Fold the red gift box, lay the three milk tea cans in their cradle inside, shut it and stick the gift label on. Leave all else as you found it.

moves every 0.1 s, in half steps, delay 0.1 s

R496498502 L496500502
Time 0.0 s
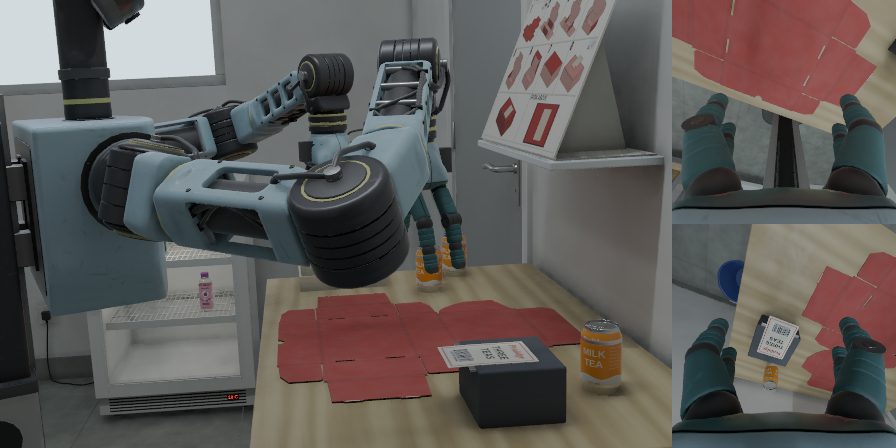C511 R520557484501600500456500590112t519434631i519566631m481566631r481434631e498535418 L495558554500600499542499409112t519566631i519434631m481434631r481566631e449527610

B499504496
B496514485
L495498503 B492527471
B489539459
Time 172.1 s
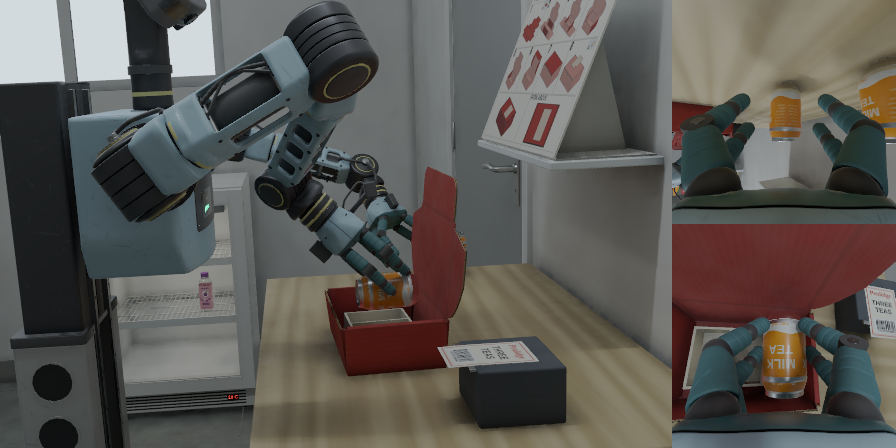C511 R516580540571570495511481402028t519478631i519522631m481531633r481470633e496497484 L534596649539571441584500554069t519543631i519457631m481457631r481543631e440532675

hold
hold
L498498496
L497496495
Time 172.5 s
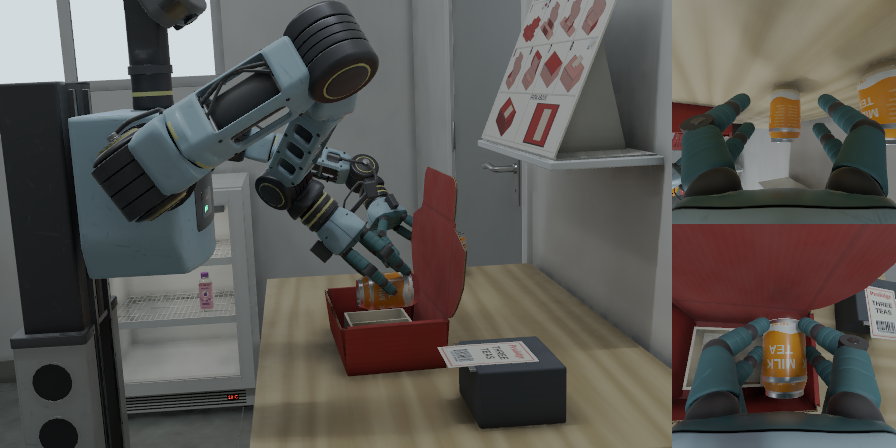C511 R516580540571570495511481402028t519478631i519522631m481531633r481470633e496497484 L534596649539571441584500554069t519543631i519457631m481457631r481543631e441532675

hold
hold
hold
R497526499496500482500
R496552500493502466500
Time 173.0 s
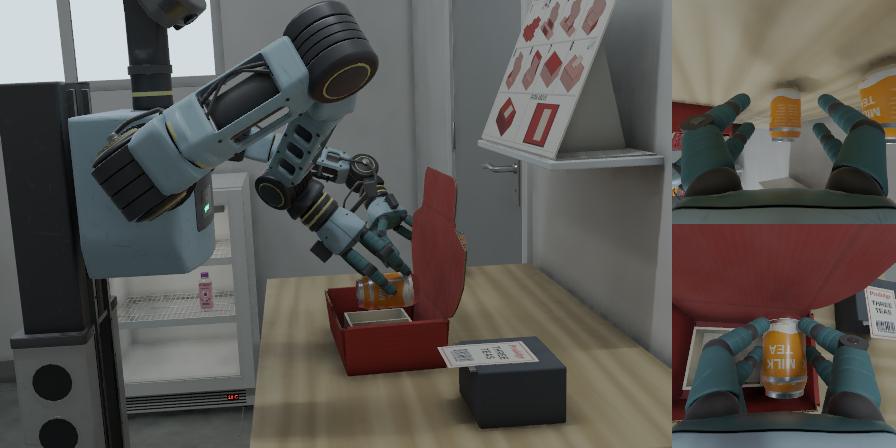C511 R516580540571570495511481402028t519478631i519522631m481531633r481470633e496497486 L534596648539571441584500554069t519543631i519457631m481457631r481543631e440532675

R492566502494500463500
R490562502497500470500
R489546501500500482500
R488532499
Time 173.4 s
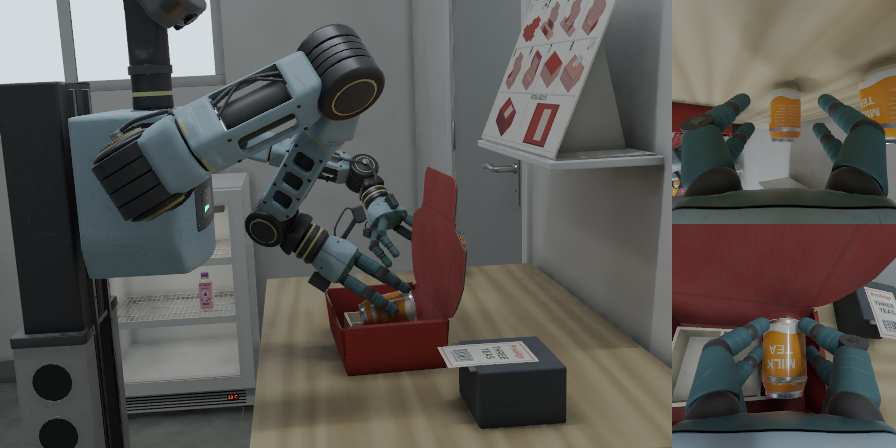C511 R516590541583556492507476403028t519478631i519522631m481531633r481470633e499505501 L534596649539571441584500554069t519543631i519457631m481457631r481543631e440532675

R488516497
R486508498500500500500
R481502498499498503500
R481502498500498504500
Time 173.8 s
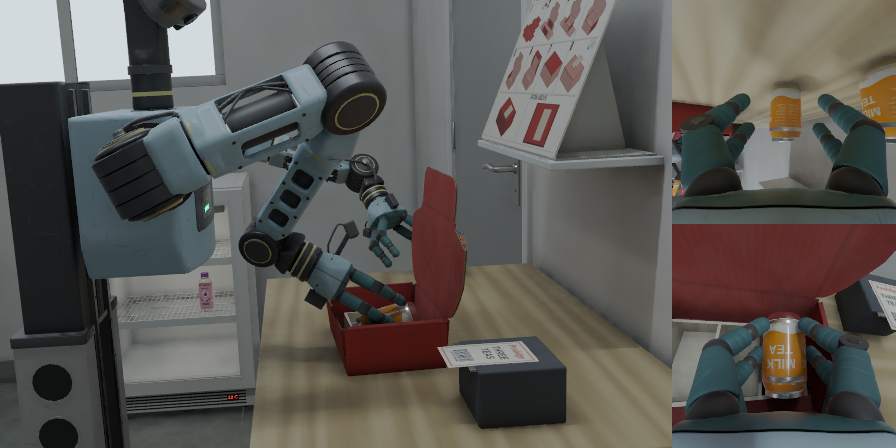C511 R514593540584554492506476403028t519478631i519522631m481531633r481470633e500508504 L534596648539571441584500554069t519543631i519457631m481457631r481543631e440532675

R488504499499500512500
R498510501499500521500
R506514499499500525500
R511516499499500525500
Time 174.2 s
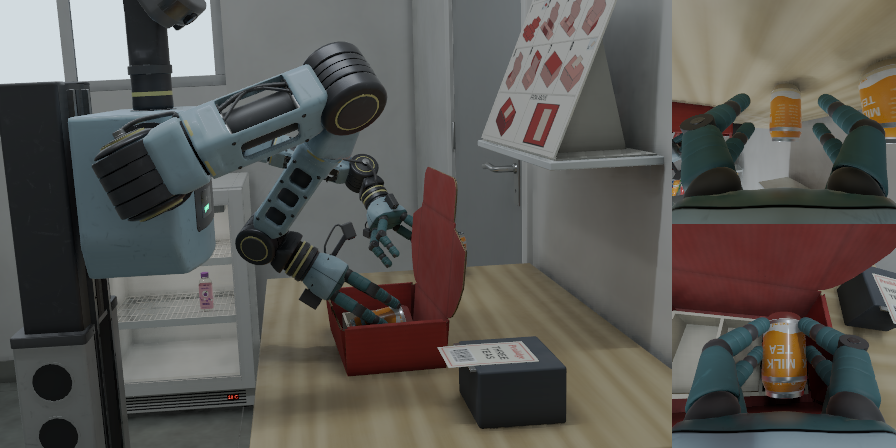C511 R513595541580560492508476403028t519478631i519522631m481531633r481470633e500507501 L534596648539571441584500554069t519543631i519457631m481457631r481543631e440532675

R510512498498500519500
R506506499499500512500
hold
hold
